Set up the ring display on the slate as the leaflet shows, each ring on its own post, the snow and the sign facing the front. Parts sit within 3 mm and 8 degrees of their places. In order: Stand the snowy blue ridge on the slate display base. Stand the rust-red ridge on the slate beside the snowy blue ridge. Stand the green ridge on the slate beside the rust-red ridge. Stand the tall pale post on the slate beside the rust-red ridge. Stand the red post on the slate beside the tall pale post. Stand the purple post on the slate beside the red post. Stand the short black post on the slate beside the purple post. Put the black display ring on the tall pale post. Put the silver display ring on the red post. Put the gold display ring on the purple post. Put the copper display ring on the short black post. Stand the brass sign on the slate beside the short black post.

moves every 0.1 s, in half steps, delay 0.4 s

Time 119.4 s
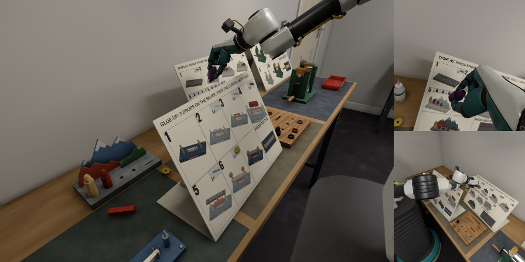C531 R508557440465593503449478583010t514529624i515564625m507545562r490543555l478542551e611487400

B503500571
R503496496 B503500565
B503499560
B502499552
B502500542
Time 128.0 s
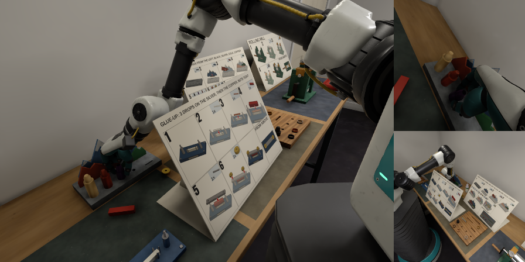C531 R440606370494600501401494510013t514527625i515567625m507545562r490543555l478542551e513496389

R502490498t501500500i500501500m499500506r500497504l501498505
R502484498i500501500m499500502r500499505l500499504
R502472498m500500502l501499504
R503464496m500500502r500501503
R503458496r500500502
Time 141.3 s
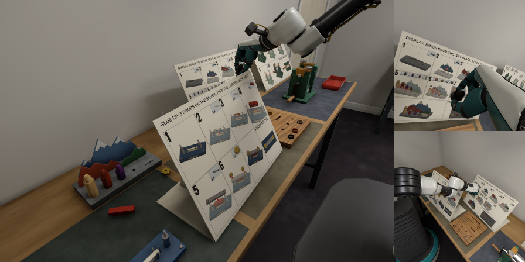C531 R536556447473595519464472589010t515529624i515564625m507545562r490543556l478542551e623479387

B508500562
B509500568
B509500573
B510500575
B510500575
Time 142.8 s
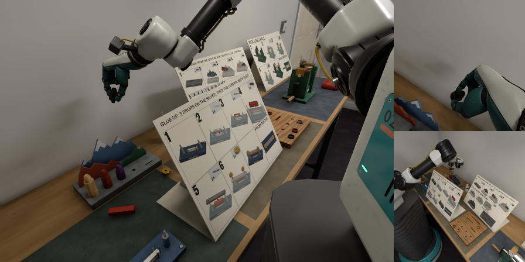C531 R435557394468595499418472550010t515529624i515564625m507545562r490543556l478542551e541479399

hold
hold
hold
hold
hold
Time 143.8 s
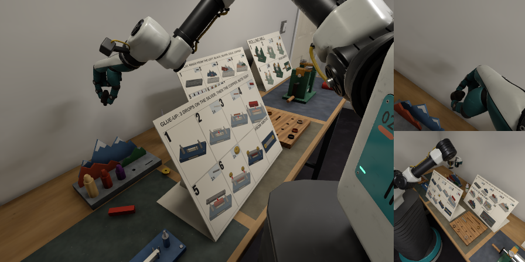C531 R434557393468595498417472548011t514529624i515564625m507545562r490543556l478542551e539479399

R532598462506472481500
R539596461504472480500
R542590464504474480500
R538576471504480482500
R533562478503484486500
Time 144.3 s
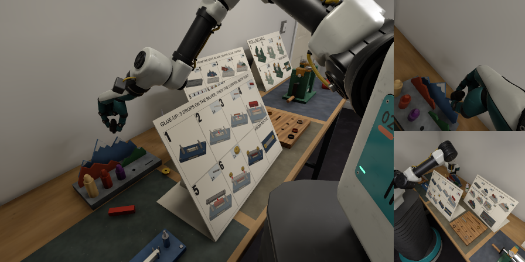C531 R438579385481598499406482529011t514529624i515564625m507545562r490543556l478542551e531484398

R519546486
R509532494
R502516498500500500500
hold
hold
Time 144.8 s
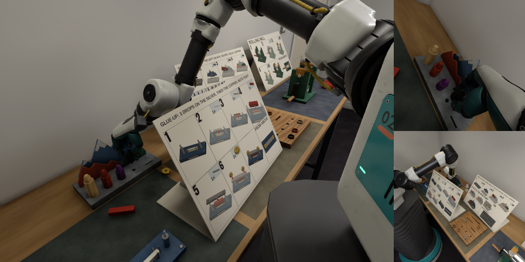C531 R447600378496600500401496511011t514529624i515564625m507545562r490543556l478542551e523492397

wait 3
R502494498
hold
hold
R503496496
hold
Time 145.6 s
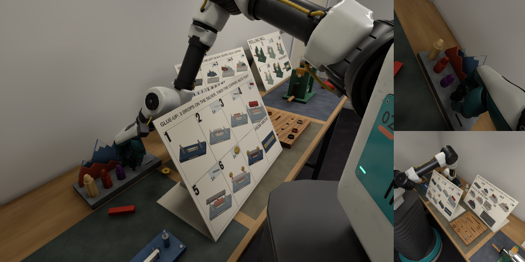C531 R448603378496600500401496510011t514529624i515564625m507545562r490543556l478542551e520494396

hold
R502498498
R500502498498500502500
R498504498t502510498
R500504498
R501502496
hold
R502498498
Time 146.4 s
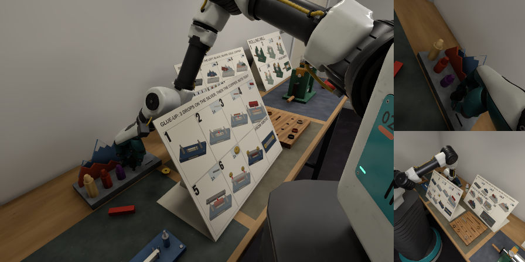C531 R447604378495600499401496511011t514529624i515564625m507545562r490543556l478542551e520495396

R502500498
R502502498
R502502498
R503506496
R503508496
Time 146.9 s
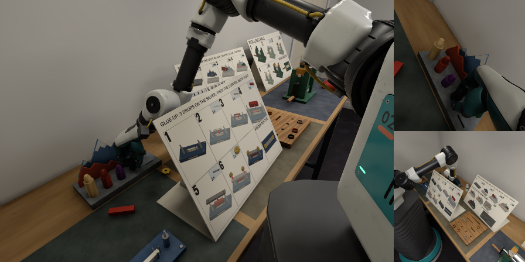C531 R447605377495600499401495511011t515529625i515564625m507545562r490543556l478542551e519495396

R502506498
R502500498
Rt500510497
hold
hold
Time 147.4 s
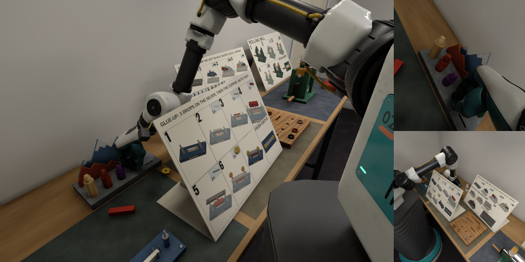C531 R447607377495600499401496511011t515529625i515564625m507545562r490543556l478542551e518496395

Rt500504499i501495499
Rt500499500i500499500
Rt500497500i500502500
Rt501495500i500504500
Ri500504500
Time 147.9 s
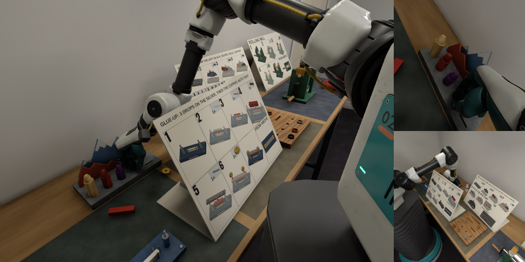C531 R447607377495600499401496511009t515530624i515563625m507545562r490543556l478542551e518496395

Rt500497500m500499502r500499501l500499501
Ri500502500m500499505r500499502
Rm500499505l500499501
R503494496m500499504r500499502l500500501
R503490496m500500503l501500501
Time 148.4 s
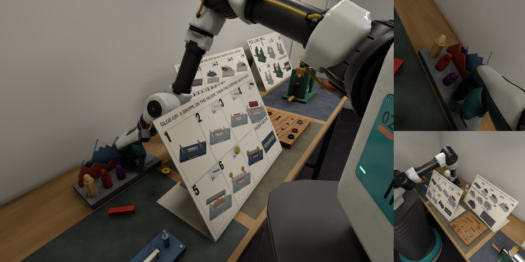C531 R447607377495600499401495511016t516526624i515567625m507545562r490543556l478542551e518496395

R503480496r500500502l501500502
R502468498r500500502l500500502
R502460498m500500502r500500503l500500503
R502458498i500501500m500499503r500500503l500500503
R502466498m500499504r500501503l500500503
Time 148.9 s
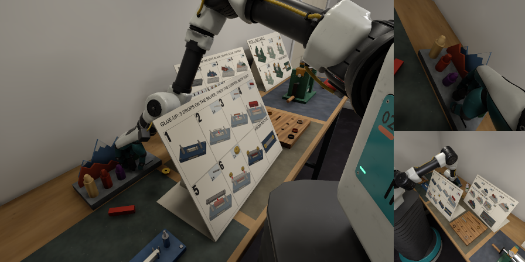C531 R447606377495600499401496511017t515524624i515569625m507544568r490541558l478541552e519495396

R503480496m499500502r500500502
Rm499500502r500500502l500500502
hold
R500498498r500499502
Rl501499501
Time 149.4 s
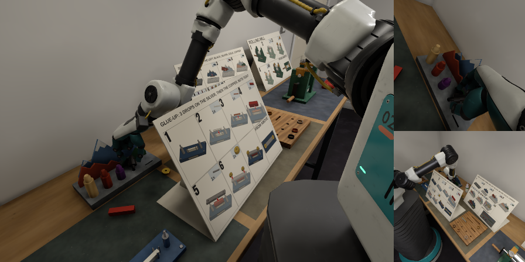C531 R447599377495600499401495511017t515524624i515570625m507543572r490542562l478541556e523492398

Rr500499502
R502492498
R502478502
R500458510500500502500t500499500i500501500
R497440526501502504500
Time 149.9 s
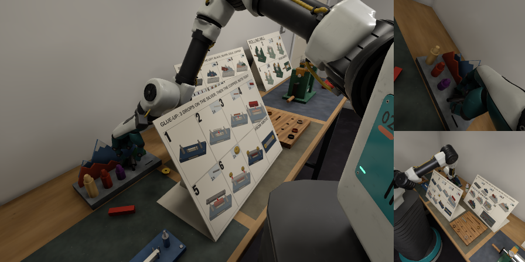C531 R447598377495600499401496511017t515524624i515570625m506543574r490541565l478540559e524492397

R494432542501502506500
R495432556500502508500
R500436563500502508500
R506450560498502508500
R510460553498500508500
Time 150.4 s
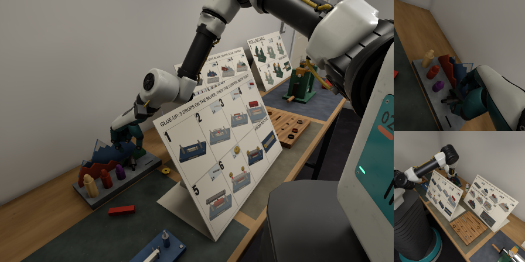C531 R447589381493600499401494511019t515523624i516571625m506543574r490540566l479540559e532489402

R512474539499500506500
R515484526499498504500
R510492510
hold
hold
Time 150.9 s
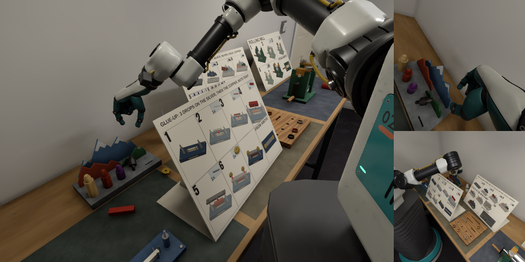C531 R447577396487599498402487513019t515523624i516571625m506543574r490540566l479540559e546493409

hold
hold
hold
hold
hold
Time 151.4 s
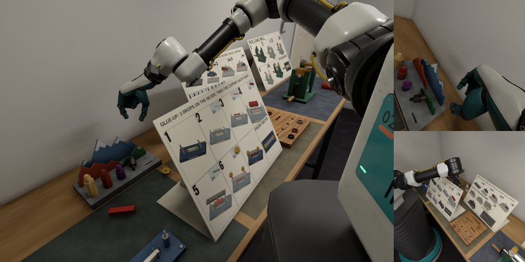C531 R448576399485599497402486512019t515523624i516571625m506543574r490540566l479540559e552497412

R501498496
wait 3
B499499504
B495494517
B489488533
R504498503500500502500 B484482548
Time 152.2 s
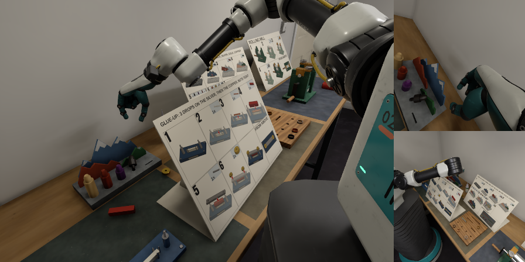C531 R448576399485599497402486512019t515523624i516571625m506543574r490540566l479540559e552497412

B482478559
B480475566
B480476565
R499496494 B482478560
B485482549
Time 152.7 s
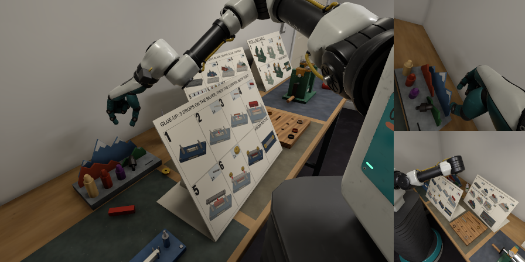C531 R442576390485599495401485500019t515523624i516571625m506543574r490540566l479540559e546498415

B489487535
B494494518
hold
hold
hold
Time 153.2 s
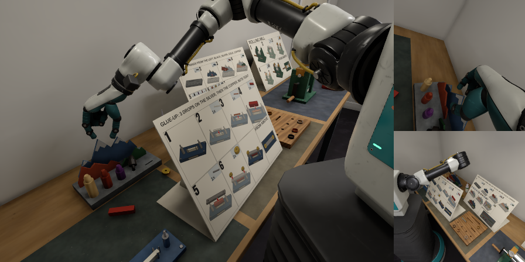C531 R433576372487599492404485478019t515523624i516571625m506543574r490540566l479540559e526497418

hold
hold
hold
hold
hold
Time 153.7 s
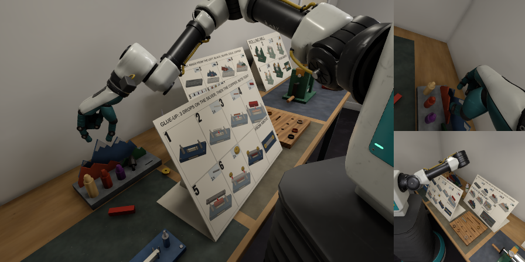C531 R433576370487599492404485477019t515523624i516571625m506543574r490540566l479540559e526498418

hold
hold
R511516506504498499500
R521538517509494496500
R533560527514492493500
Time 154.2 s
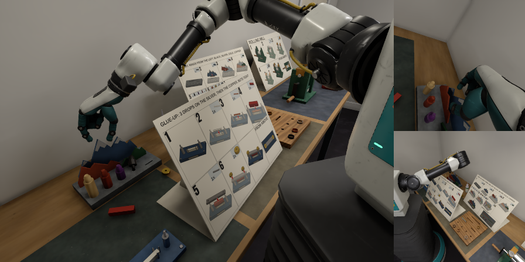C531 R433576370487599492404485477019t515523624i516571625m506543574r490540566l479540559e526498418

R540572533518490491500
R543570531518488489500
R542560527516488491500
R531544517512492492500
R520532510507496495500
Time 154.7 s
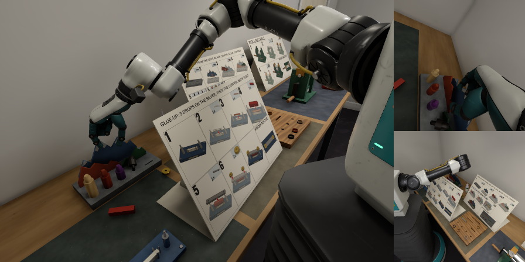C531 R439587376491600500404492472019t515523624i516571625m506543574r490540566l479540559e528505422

R509516504
hold
hold
hold
R502510498495498497500
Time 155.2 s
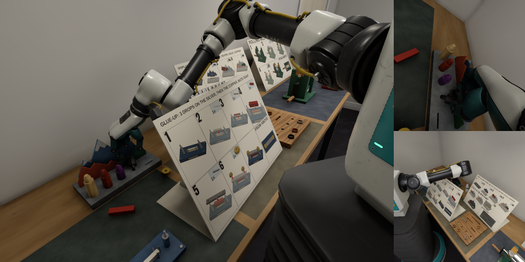C531 R446598381497600508406500465019t515523624i516571625m506543574r490540566l479540559e530511424

R502524500489498496500
R502528502
R502526500496500499500
R502520498
R503514496
hold
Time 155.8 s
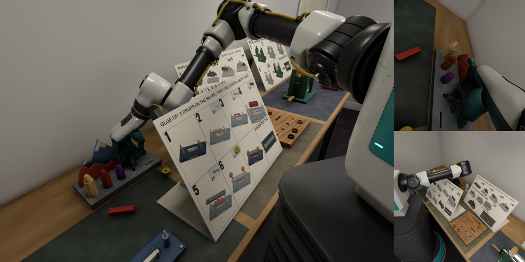C531 R446602381499600504407500464019t515523624i516571625m506543574r490540566l479540559e529512423

R500500498
hold
Rt500504500i500496500
hold
Rt500504500
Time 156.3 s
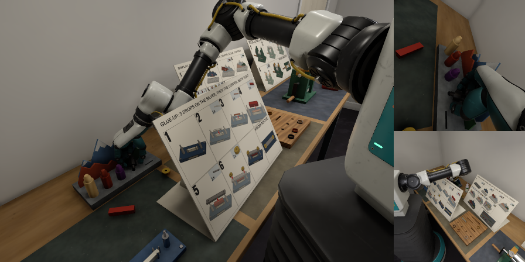C531 R446607381499600503407500464019t515523624i516571625m506543574r490540566l479540559e526511422

Rt500503500i500496500
Rt500503500i500496500
Rt500503500i500496500
Rt500499500i500499500
Rt500504499i500496499r500500499
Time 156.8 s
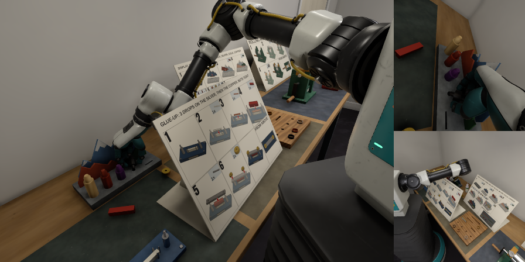C531 R446607381499600503407500464013t515527624i516568625m506543574r490540566l479540559e526511422

Rt501508498i501491498m500500497r500500497l500500498
Rt501511497i501489497
R502494498m500500497r500500497l501500497
R502490498t501511497i501489497m500500497r500500497
R502486498m500500497r500500497l501501498
R502482498m500500497r500500497l500500498
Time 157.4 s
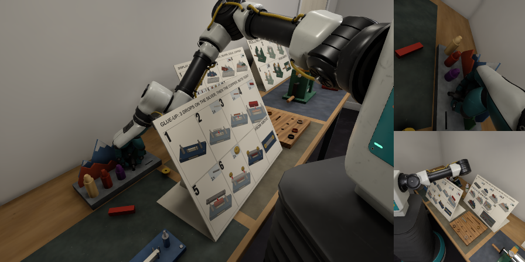C531 R446607381499600503407500464010t515529624i516565625m506543573r490540565l479540559e526511422

R500478498m500500497r500500497l500500498
R500478498
R500478498t500511497m500500497r500501497l500501498
R502480498
R503486496
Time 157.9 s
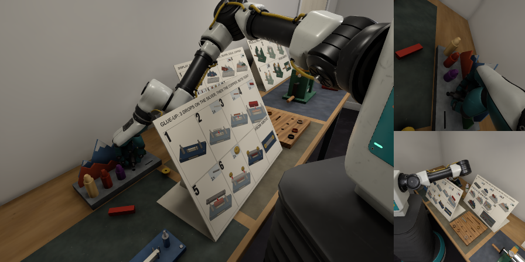C531 R446604381499600503407500464009t516530624i515564625m506543568r490540560l479540555e528512423

Rm500501499r499501499l500501499
R500496498
hold
Rm500501499r500501499l500500499
R500494498
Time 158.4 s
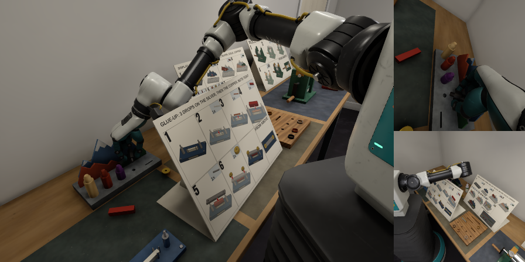C531 R446600381499600503407500464009t515530624i515564625m506543564r490541557l478541552e531512425

R500476500502498500500
R498456502506498499500
R490434510515496499500
R482420519524496501500
R476414530530500502500
R472416537532502502500
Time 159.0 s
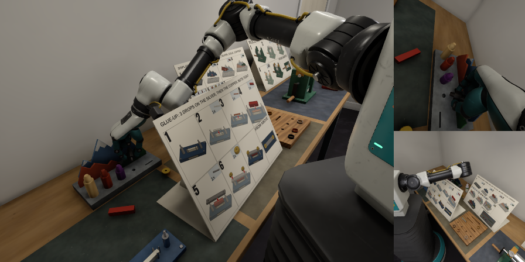C531 R446599382499600503407500464010t515530624i515564625m506545563r490542556l478542551e531513425

R469416541532504504500
R467416540533506507500
R470414539531508506500
R472418535529508508500
R478426528525508507500
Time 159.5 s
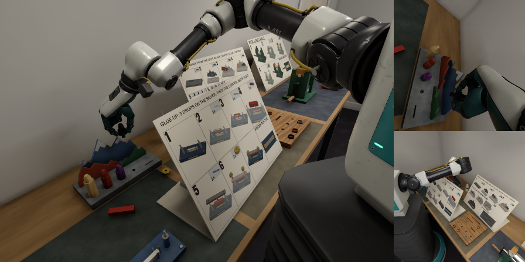C531 R440578390498597526407507464010t515530624i515564625m506545563r490542556l478542551e531499421

R482436521521508506500
R487450514517506506500
R492464509511504504500
R497480505
hold
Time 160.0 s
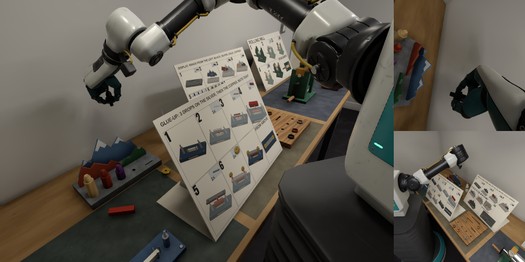C531 R433559400495588548405510472010t515530624i515564625m506545563r490542556l478542551e529487414

R502496498
hold
hold
hold
hold
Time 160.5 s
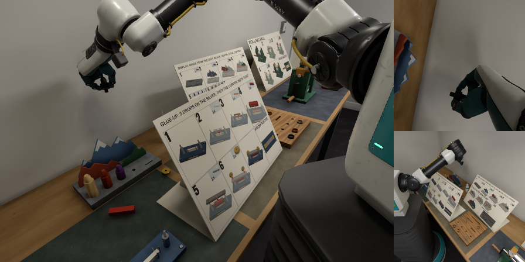C531 R430552403494583555403509476010t515530624i515564625m506545563r490542556l478542551e528482411

B498502494
B495505484
B491509473
B488512462
B485516453
B482519443
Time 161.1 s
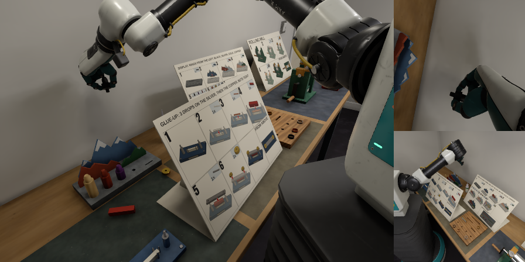C531 R432552404495583555403510477010t515530624i515564625m506545563r490542556l478542551e529482411

B480521437
R500498498502500500500 B478524430
B477525426
B477526424
R500496498 B476527422
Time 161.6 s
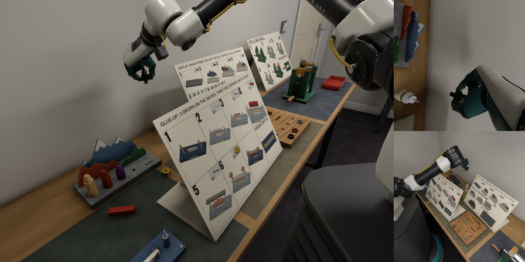C531 R461551422505583555401509494010t515530624i515564625m506545563r490542556l478542551e555482412

B476526422
B477525425
B479524430
B480522435
B482519443
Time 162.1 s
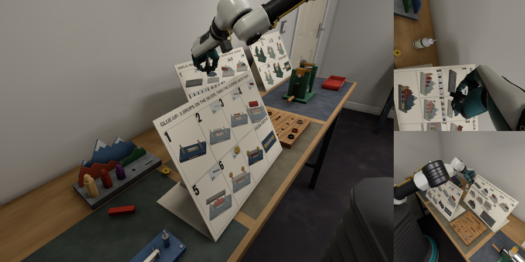C531 R519552441522583552404509525010t515530624i515564625m506545563r490542556l478542551e608482401

B484516451
B488513461
B491509471
B494505483
B498502493
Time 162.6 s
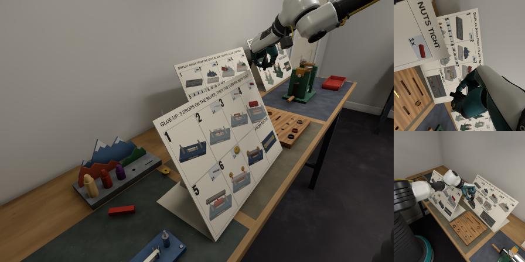C531 R561551443532583546411509546010t515530624i515564625m506545563r490542556l478542551e637482387

hold
hold
hold
hold
hold
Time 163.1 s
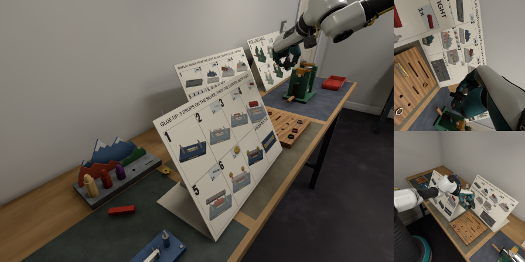C531 R576551442536583543415509552010t515530624i515564625m506545563r490542556l478542551e650482378

hold
hold
R500500498
R502516502502502498500
R507538507507502497500
